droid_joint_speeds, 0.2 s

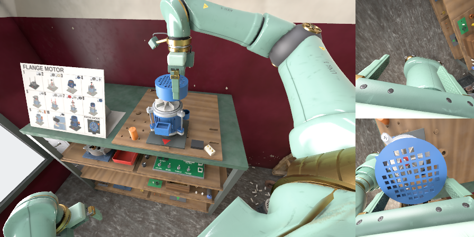R joints 121 51 -94 96 -121 128 135, 498 -283 1098, -1 -1 -100, 72 -70 0, 108. L joints 14 -1 -8 112 69 -159 78, 402 192 748, 0 0 -100, 0 -100 0, 110. Torso joints 283. Base. Head -34 43. Camera 158 -46 1324, 61 -41 -68, -56 -83 0

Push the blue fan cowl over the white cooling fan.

[-0.26, -0.13, 0.12, 0.11, 0.00, -0.19, 0.35, 0.14, 0.00, 0.00, 0.00, 0.00, 0.00, 0.00, 0.00, 0.00, 0.000, 0.000, 0.000, 0.00, 0.00, 0.00]
